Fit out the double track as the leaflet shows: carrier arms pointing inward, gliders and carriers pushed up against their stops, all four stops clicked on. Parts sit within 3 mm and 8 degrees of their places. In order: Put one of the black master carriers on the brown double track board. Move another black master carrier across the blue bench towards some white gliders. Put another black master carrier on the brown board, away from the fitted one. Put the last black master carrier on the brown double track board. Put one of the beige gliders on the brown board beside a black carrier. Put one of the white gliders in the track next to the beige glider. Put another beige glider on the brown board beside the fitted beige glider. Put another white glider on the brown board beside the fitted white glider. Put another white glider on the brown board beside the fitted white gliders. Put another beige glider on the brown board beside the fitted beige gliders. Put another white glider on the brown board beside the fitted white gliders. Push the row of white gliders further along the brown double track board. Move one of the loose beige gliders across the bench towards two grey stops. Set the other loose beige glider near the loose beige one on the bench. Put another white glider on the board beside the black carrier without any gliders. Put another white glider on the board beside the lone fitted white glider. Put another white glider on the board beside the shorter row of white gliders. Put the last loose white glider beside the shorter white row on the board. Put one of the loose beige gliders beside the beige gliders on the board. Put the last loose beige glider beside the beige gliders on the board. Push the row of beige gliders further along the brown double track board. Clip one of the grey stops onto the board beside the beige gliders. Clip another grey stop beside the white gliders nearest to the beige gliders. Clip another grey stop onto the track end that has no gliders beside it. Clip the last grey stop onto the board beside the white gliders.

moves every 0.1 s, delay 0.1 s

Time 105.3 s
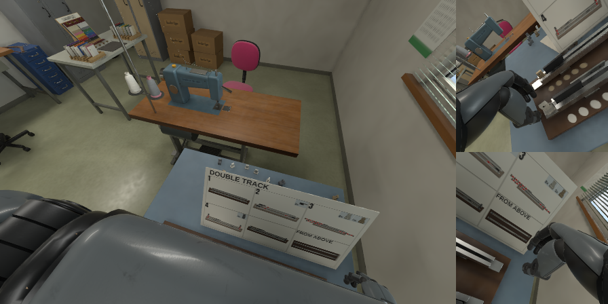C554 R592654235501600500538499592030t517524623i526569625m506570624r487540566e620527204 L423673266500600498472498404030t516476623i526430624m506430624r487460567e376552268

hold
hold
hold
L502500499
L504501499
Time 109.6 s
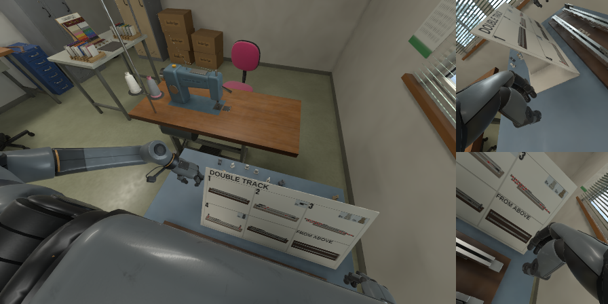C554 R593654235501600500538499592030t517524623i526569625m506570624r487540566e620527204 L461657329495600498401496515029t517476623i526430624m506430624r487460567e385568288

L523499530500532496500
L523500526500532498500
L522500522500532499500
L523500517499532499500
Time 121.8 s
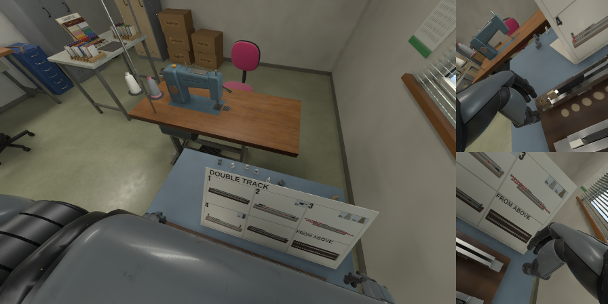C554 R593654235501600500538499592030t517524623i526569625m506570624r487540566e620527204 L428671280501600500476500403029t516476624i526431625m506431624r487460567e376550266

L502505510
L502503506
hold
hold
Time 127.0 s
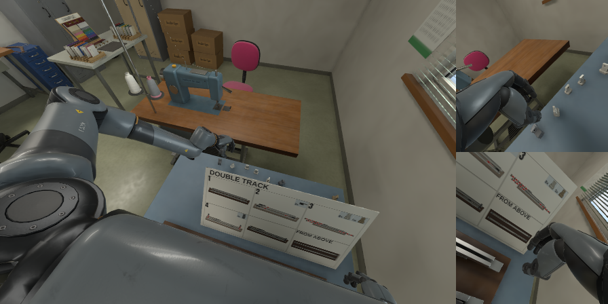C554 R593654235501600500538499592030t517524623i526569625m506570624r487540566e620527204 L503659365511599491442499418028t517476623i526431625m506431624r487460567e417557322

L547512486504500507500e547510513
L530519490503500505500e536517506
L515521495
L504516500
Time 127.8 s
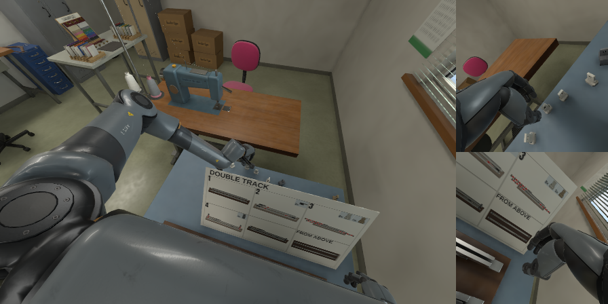C554 R593654235501600500538499592030t517524623i526569625m506570624r487540566e620527204 L524668359500600498442498418028t517476623i526431625m506431624r487460567e439564328

hold
hold
L500505501497500495500
L501511501494500491500
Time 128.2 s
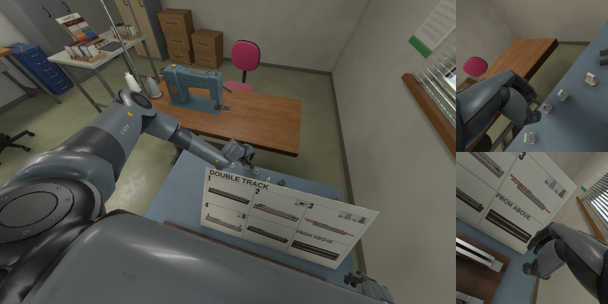C554 R592654235501600500538499592030t517524623i526569625m506570624r487540566e620527204 L524668359501600497442498418028t517476623i526431625m506431624r487460567e439564328

L501518501493500490500
L502520500493500490500
L502517499
L502511499499499498500
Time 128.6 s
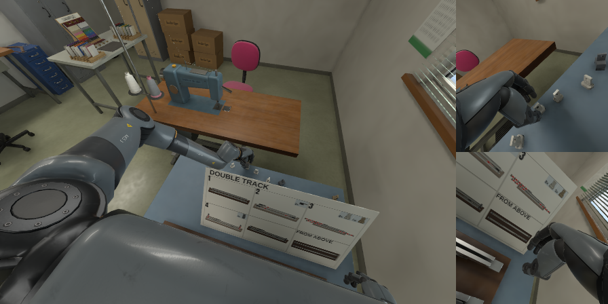C554 R593654235501600500538499592030t517524623i526569625m506570624r487540566e620527204 L525675359514598487442498419028t517476623i526431625m506431624r487460567e435573325

L503505498
hold
hold
hold
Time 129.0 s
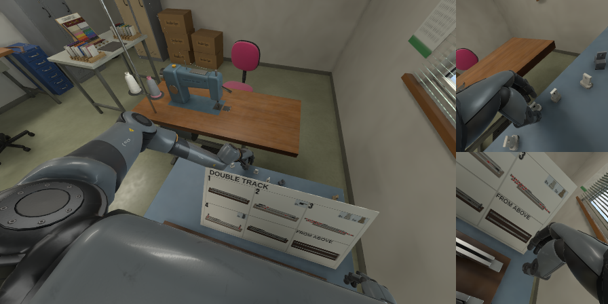C554 R592654236501600500538499592030t517524623i526569625m506570624r487540566e620527204 L526677359515598487442498418028t517476623i526431625m506431624r487460567e435577324

hold
hold
Lt500498500i500504500m500502500
Lt500496500i499506500m500504500
Lt500496500m500504500
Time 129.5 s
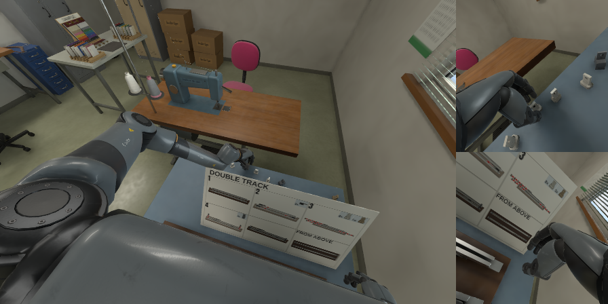C554 R592654235501600500538499592030t517524623i526569625m506570624r487540566e620527204 L526677359515598487443498418026t517475623i525433625m506431624r487460567e435577324

Lt500496500i499506500m500505500
Lt500497500i499506500m500505500
Lt500497500i499506499m500505500
Lt500496500i499506499m500505500
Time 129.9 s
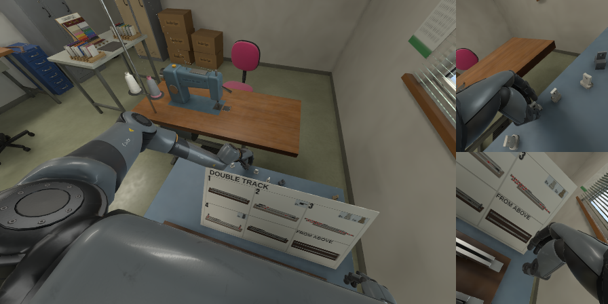C554 R592654235501600500538499592030t517524623i526569625m506570624r487540566e620527204 L526677359515598487443498418016t517471623i525439625m506437624r487460567e435577324

Lt500496500i499506500m500505500
Lt500496500m500505500
Lt500496500i500504500m500505500
L500498500t500496500m500505500
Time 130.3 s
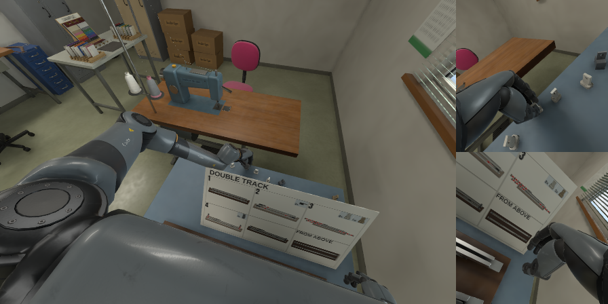C554 R592654235501600500538499592030t517524623i526569625m506570624r487540566e620527204 L526677359515598487443498418006t517467623i524446625m506443625r487460567e435577324

L499490500t500499500m500501500
L498479500t501495498i500504498m500501498r500500499e496479507
L497462500499501499500t501490496i499506497m500503497r500500497e492465510
L493451498497502498500t502487495i499507497m500505497e483456508
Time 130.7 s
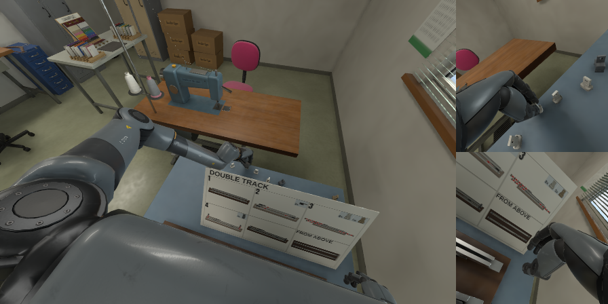C554 R592654235501600500538499592030t517524623i526569625m506570624r487540566e620527204 L525673358515598487443498418003t517466624i524447625m506445625r487460566e434573325

L474457492491506492500r500500497e463463497
L454471485485510486500t502489497r500500497
L441484481483509486500
L437491477484506488500r500500497
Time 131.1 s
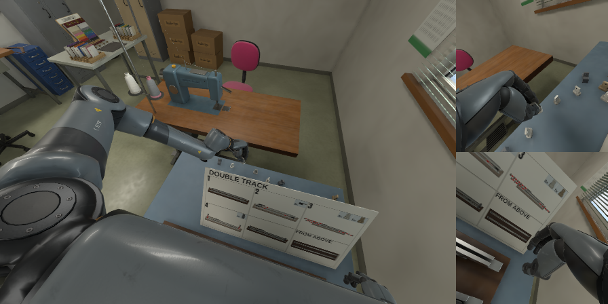C554 R592654236501600500538499592030t517524623i526569625m506570624r487540566e620527204 L515656355524594475436496423001t517464623i524447624m506446624r487460563e419558324

L440496470488500493500
L443498464493493499500r500500497
L447500460498487505500
L448502459500483509500
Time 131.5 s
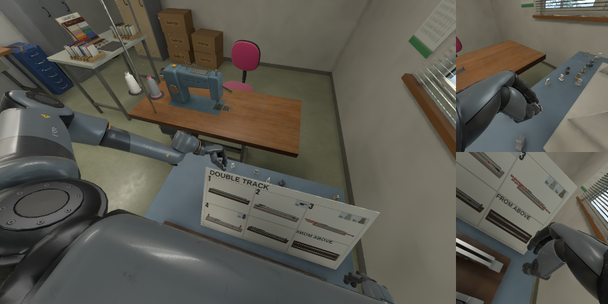C554 R593654235501600500538499592030t517524623i526569625m506570624r487540566e620527203 L490653342534585460436490424001t517464623i524447624m506446624r487459559e398554309

L449504459501481512500r500499499
L451505460502480513500
L454506457502480513500e483479465
L455506453502482512500r500499499
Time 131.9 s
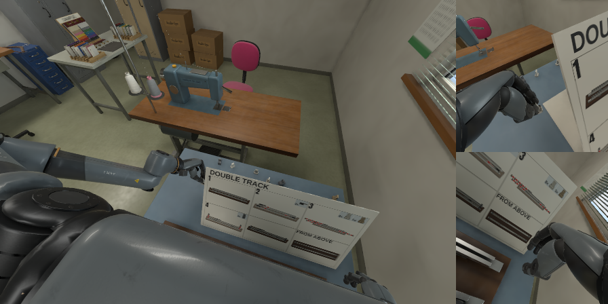C554 R593654236501600500538499592030t517524623i526569625m506570624r487540566e621527204 L465655323528592473465483408000t517463623i524447624m506447623r487459558e382547284

L458504451502485509500
L459503448503488507500
L463502446504492505500
L466502442505495503500
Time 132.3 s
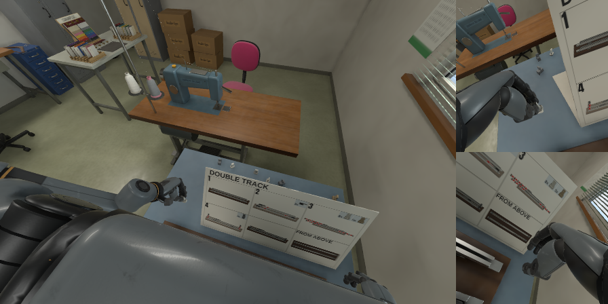C554 R592654236501600500538499592030t517524623i526569625m506570624r487540566e620527204 L449656305521596482486484402000t517463623i524447624m506447623r487458557e380539277

L468502440506498501500
L469502439507500500500
L470503438508502499500
L472506439507502499500t501489496i499508497m500503499r500499500
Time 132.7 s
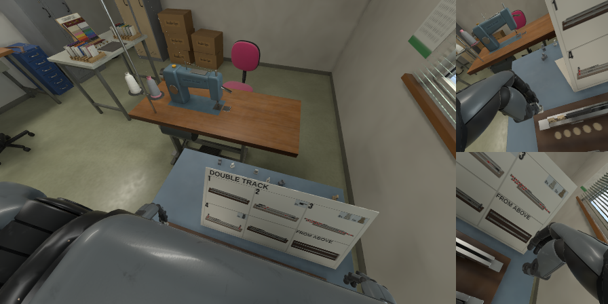C554 R592654235501600500538499592030t517524623i526569625m506570624r487540566e620527204 L435656280519598492491494401000t517463623i524447624m506447623r487458557e379535273

L480517453505502499500
L489528469503501499500
L496529485t501492498i499507498m500502499
L500523495t501494498i500506498
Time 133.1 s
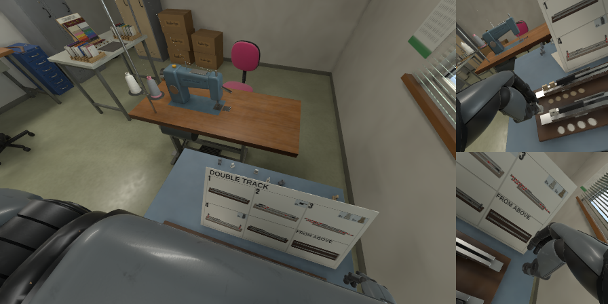C554 R593654236501600500538499592030t517524623i526569625m506570624r487540566e621527204 L426664260521598501489504401000t516463623i524448625m506446624r486457557e376550267

L501512500t502492498
L501504500t502493498i500505498m500502499
L500501500
hold
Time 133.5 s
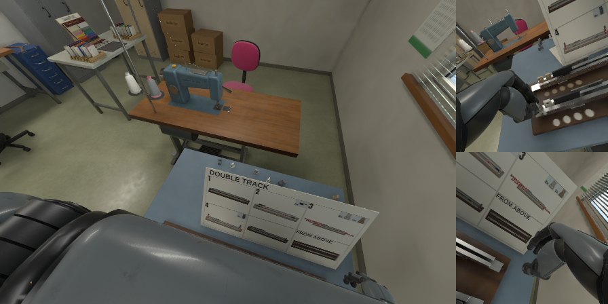C554 R592654235501600500538499592030t517524623i526569625m506570624r487540566e620527204 L426668259521598501489503401000t516464623i524448625m506446624r486457557e376553266

hold
L500500500500499501500
L500501499501492501500e500508500
L501502499501485501500
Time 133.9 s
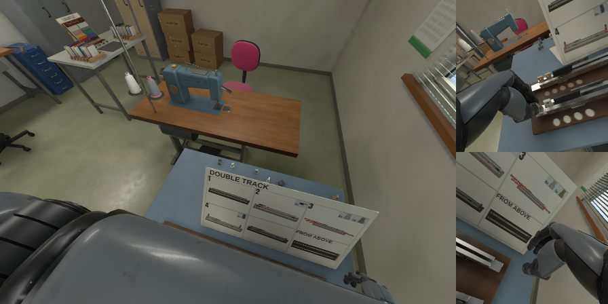C554 R593654235501600500538499592030t517524623i526569625m506570624r487540566e620527204 L426669259520598501491503400000t516464623i524448625m506446624r486457557e376553266

L502503499501486501500
L503503498500490501500
L503502498500495501500
hold
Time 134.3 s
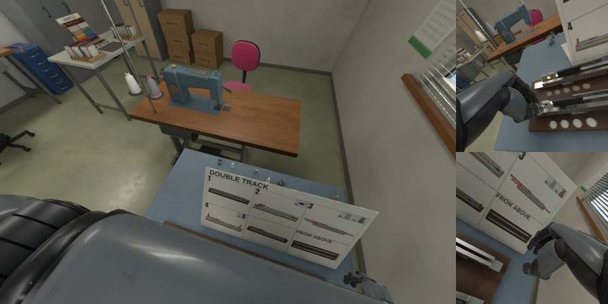C554 R593654236501600500538499592030t517524623i526569625m506570624r487540566e620527204 L427670259518598506509504400000t516464623i524448625m506446624r486457557e376558264

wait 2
Lt501496499i500503499m500501500
Lt500499500i500501500m500501500
Lt500501500i500499500m500499500
Lt500502500i500498500m500498500
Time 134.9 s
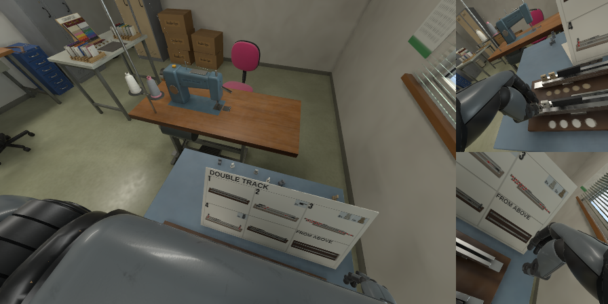C554 R592654236501600500538499592030t517524623i526569625m506570624r487540566e620527204 L427670258518598506509504400002t516465623i524447625m506446624r486457557e376559264

Lt500502500i500498500m500497500
Lt500503500i500497500m500497500
Lt500508500i501489500m500491500r500501503
Lt501511500i501485499m500488500r500501505
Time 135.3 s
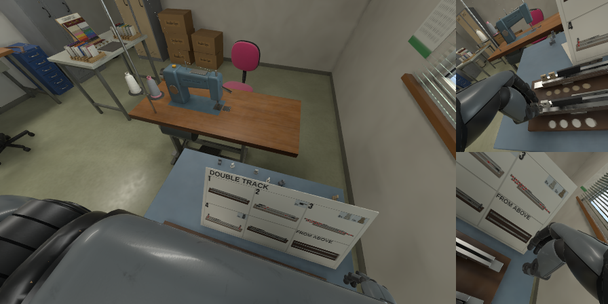C554 R593654235501600500538499592030t517524623i526569625m506570624r487540566e620527204 L427670258518598506509504400007t516467623i524444625m506442624r486457557e376559264

Lt501508500r500501505
Lt501503500i501494500r500501505
Lr500501504
Lr500501504
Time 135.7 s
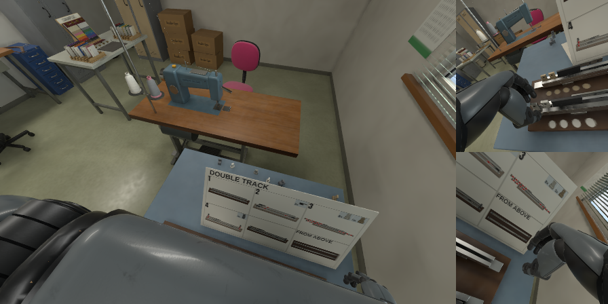C554 R593654235501600500538499592030t517524623i526569625m506570624r487540566e620527204 L427670258518598506509504400028t517476623i526431624m506431624r487459563e376559264

L499500501500503501500m500499500r500501503
L496500503499509504500
L493501504498515507500
L491501505498521510500
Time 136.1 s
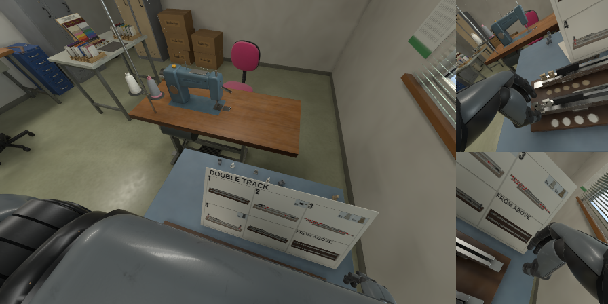C554 R593654236501600500538499592030t517524623i526569625m506570624r487540566e620527204 L426670259514599503500503400028t517476623i526431625m506430624r487460567e376557265

L492502508498521510500
L496505514499516508500
L500507515499509505500
L502507512500504502500
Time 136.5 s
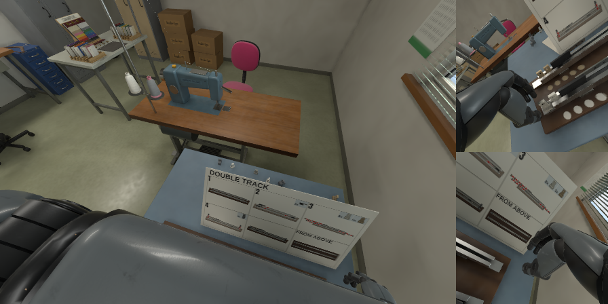C554 R593654235501600500538499592030t517524623i526569625m506570624r487540566e620527204 L423672264501600499474500404028t517476623i526431625m506430624r487460567e376552268

L502505507500501500500
hold
hold
hold
L500500500
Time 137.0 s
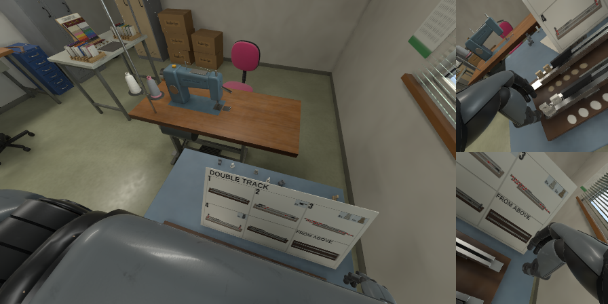C554 R593654235501600500538499592030t517524623i526569625m506570624r487540566e620527204 L424674266501600499472499404028t517476623i526431625m506430624r487460567e376553269

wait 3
L502501499
L504501498
L504501497
L505501497
L505501498
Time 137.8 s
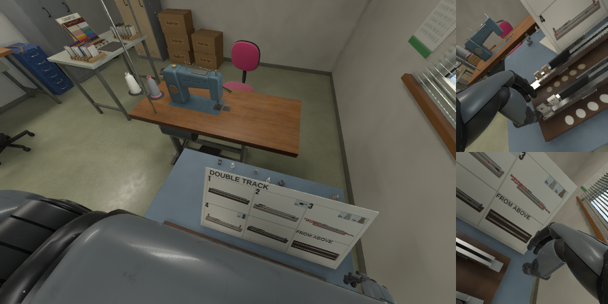C554 R592654235501600500538499592030t517524623i526569625m506570624r487540566e620527204 L425674265501600499472499404028t517476623i526431625m506430624r487460567e376555268

L505501499
L505501499t500501500
L505500498
L505500498
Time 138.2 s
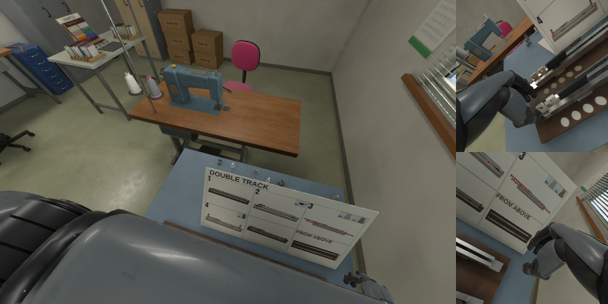C554 R593654235501600500538499592030t517524623i526569625m506570624r487540566e620527204 L427674265501600499472499404028t517476623i526431625m506430624r487460567e376556268

L505500498
L505500498
L505500497
L505500498
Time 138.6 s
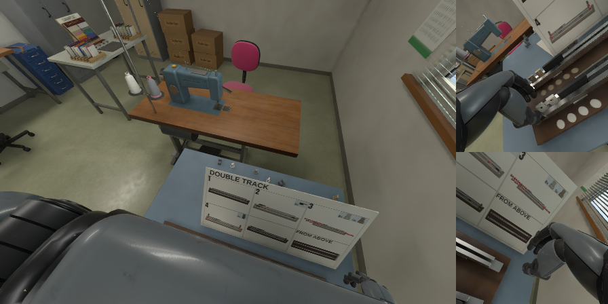C554 R593654235501600500538499592030t517524623i526569625m506570624r487540566e620527204 L429674264501600499472499404029t517476623i526431625m506430624r487460567e376557268

L505500499
hold
L501500500
Lt500499501
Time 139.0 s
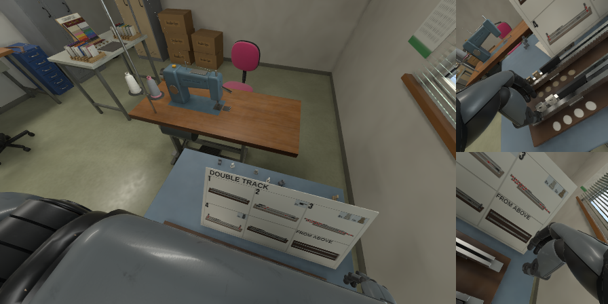C554 R593654235501600500538499592030t517524623i526569625m506570624r487540566e621527203 L431674263501600499472499404029t516477623i526431625m506430624r487460567e376558267

hold
L500499500t501499501
L498491500
L497480502
L499468510500502500500t501500499
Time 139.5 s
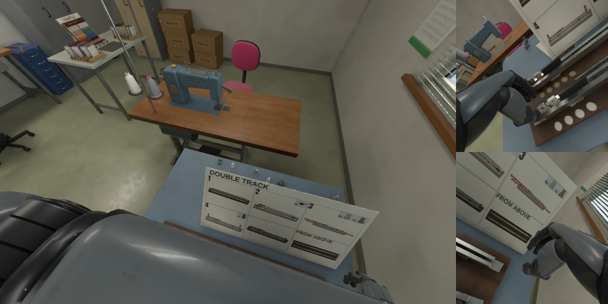C554 R593654235501600500538499592030t517524623i526569625m506570624r487540566e621527204 L430670263501600499472499404028t517476624i526431625m506430624r487460567e376554268

L504460521501505499500t500500499
L515468537501509497500
L525482551501513496500
L528490558500514496500
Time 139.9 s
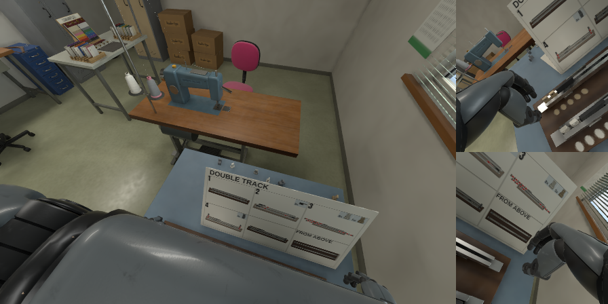C554 R592654236501600500538499592030t517524623i526569625m506570624r487540566e620527204 L434658275503600499463501407028t517476623i526431625m506430624r487460567e378540272

L527492560500513496500
L525492561499510496500
L522492563499508496500
L520493564498507497500
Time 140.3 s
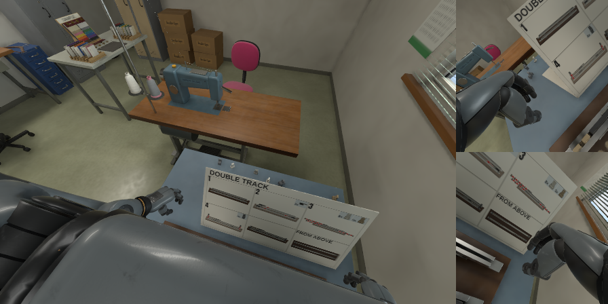C554 R593654235501600500538499592030t517524623i526569625m506570624r487540566e621527203 L446654301508600497447502415028t517476623i526431625m506430624r487460567e380535276

L520495565498506497500
L519496565497504497500
L519496564497503497500
L520497557498503498500
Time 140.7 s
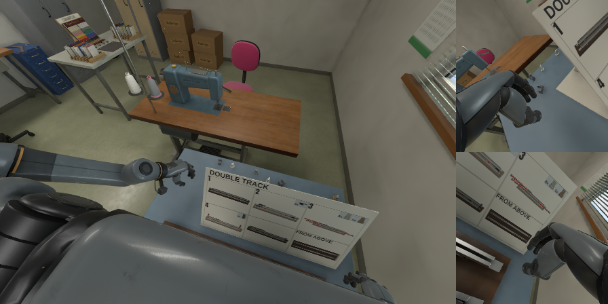C554 R593654235501600500538499592030t517524623i526569625m506570624r487540566e621527204 L456652332513599491440501420028t517476623i526431625m506430624r487460567e382544284

L521498550498503499500
L523498545499502499500
L530500544499501500500
L539502542499501501500
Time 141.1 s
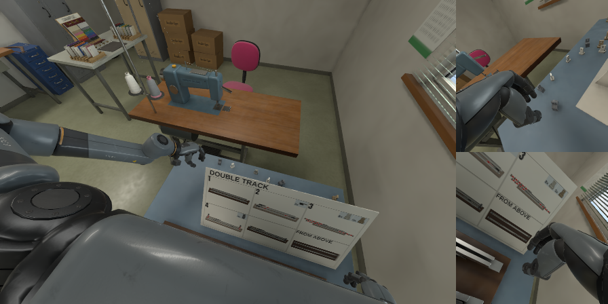C554 R592654235501600500538499592030t517524623i526569625m506570624r487540566e620527203 L465652350514598488437499422028t517476623i526431625m506430624r487460567e387547296

L550502535501501502500
L560504522502500503500e547500543
Re500500502 L565505507503499503500e551500538
L566507495504499504500
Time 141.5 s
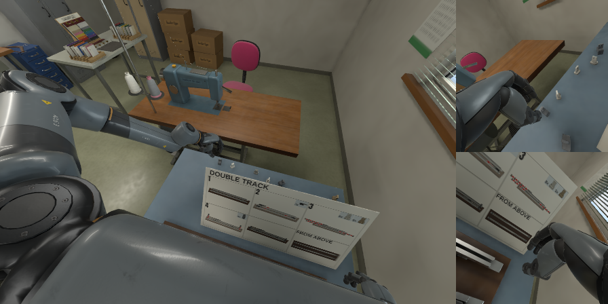C554 R593654235501600500538499592030t517524623i526569625m506570624r487540566e620527203 L487654363512599487436497423028t517476623i526431625m506430624r487460567e405547316

L568506488505498505500
L566507483505498505500
L565507481505498505500e565504518
L561509482504498505500e564505510
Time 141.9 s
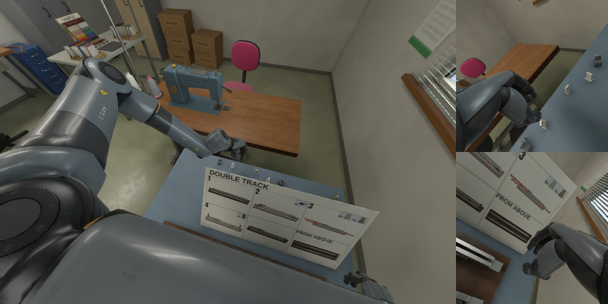C554 R592654235501600500538499592030t517524623i526569625m506570624r487540566e620527204 L516657358505600494438498421028t517476623i526431625m506430624r487460567e431547329

L550516485503498504500e556513504
L537522489503499502500e541521499
L519523494e524522498
Re500500499 L506519498e508518498
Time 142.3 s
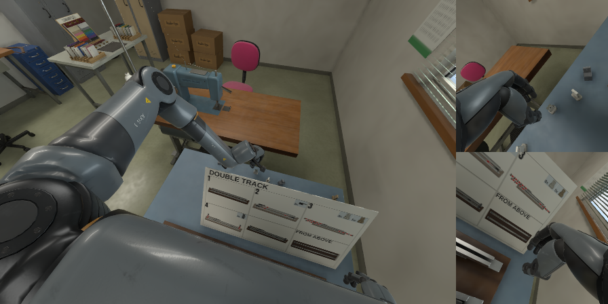C554 R592654236501600500538499592030t517524623i526569625m506570624r487540566e620527204 L535664353500600498440499420028t517476623i526431625m506430624r487460567e454552331

L500512499e501512498
Le498505499
hold
hold
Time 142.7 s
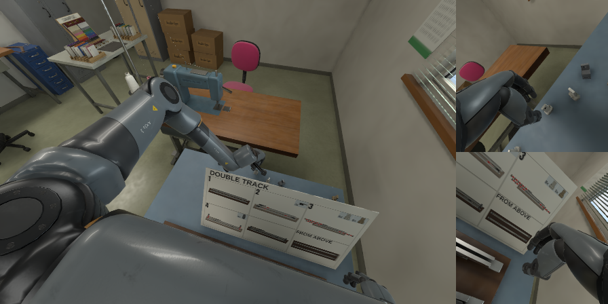C554 R593655235501600500538499592030t517524623i526569625m506570624r487540566e621527203 L536668353500600498440499420028t517476623i526431625m506430624r487460567e457557330

hold
hold
L501506499
L503513497
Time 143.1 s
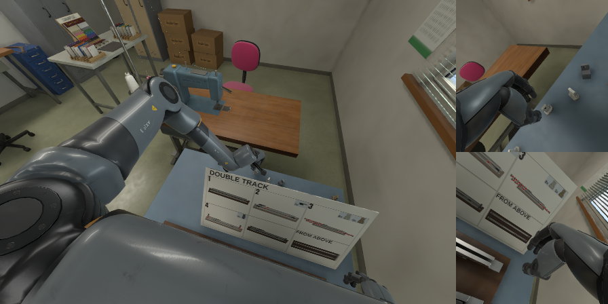C554 R593654235501600500538499592030t517524623i526569625m506570624r487540566e621527203 L536669353500600499440499420028t517476623i526431625m506430624r487460567e457558330

L504519496500500501500
L504520497
L503516498
L502509499
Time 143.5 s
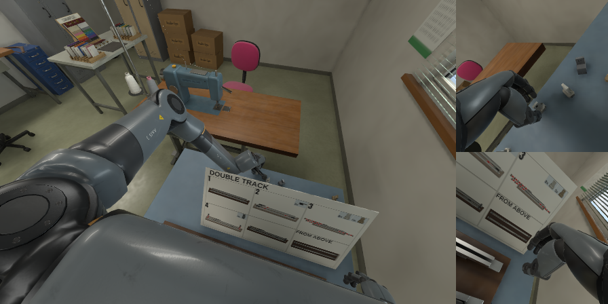C554 R592654235501600500538499592030t517524623i526569625m506570624r487540566e620527203 L537677351499600498440498420028t517476623i526431625m506430624r487460567e459565328

L501504500
hold
L500500499
hold
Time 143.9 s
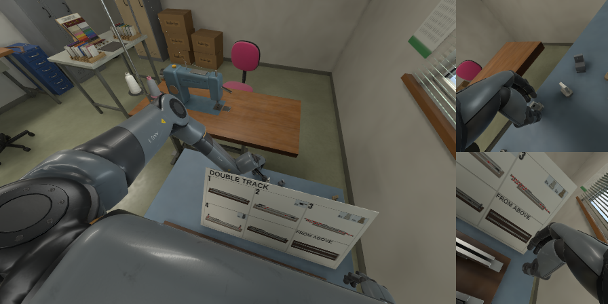C554 R593654235501600500538499592030t517524623i526569625m506570624r487540566e620527204 L538678351500600499440499420028t517476623i526431625m506430624r487460567e460567328

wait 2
Lt500496500i500505500m500504500
hold
Lt500496500i500505500m500504500
Lt500496500i500505500m500504500
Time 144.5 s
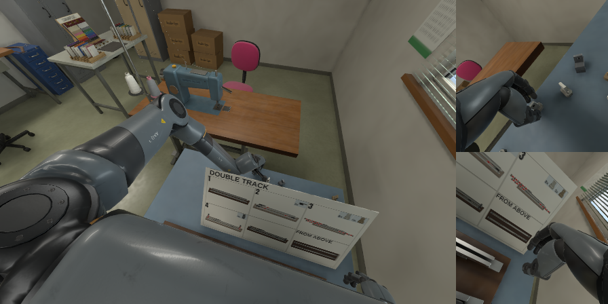C554 R592654235501600500538499592030t517524623i526569625m506570624r487540566e620527203 L538678351500600499440499420023t517473623i525434625m506433624r487460567e460567328

Li500505500m500504500
Lt500497500i499505500m500504500
Lt500496500i499505500m500504500
Li499505500m500504500
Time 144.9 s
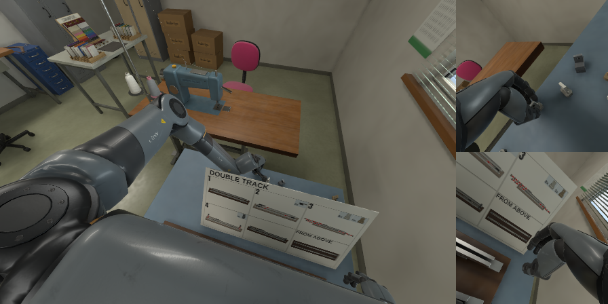C554 R592654235501600500538499592030t517524623i526569625m506570624r487540566e620527203 L538678351500600499440499420013t517469623i525441625m506438624r487460567e459567328

Lt500496500i499506500m500504500
Lt500496500i499506499m500504500
Lt500496500m500504500
Lt500501500i500501499m500504500
